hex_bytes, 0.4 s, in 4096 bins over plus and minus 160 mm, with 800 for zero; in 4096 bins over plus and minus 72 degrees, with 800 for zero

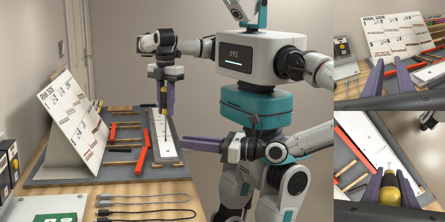R -8 381 1297, 0 100 -1, 77 0 -64, 29. L 49 401 1045, -94 0 34, 34 0 94, 24. Base. Camera 531, 0 28 96, 100 1 0

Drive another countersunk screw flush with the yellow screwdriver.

7F482A8197FD7F8C8BDA8800800800800800800D01800800800
